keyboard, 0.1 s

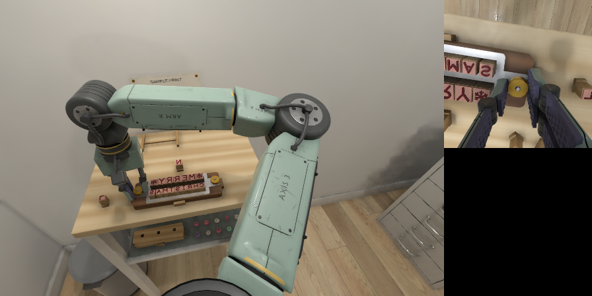R -222 430 307, 0 100 0, -94 0 -33, 24. Base. Camera 474, 0 68 73, 100 0 0

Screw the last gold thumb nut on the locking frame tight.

> q7 x3
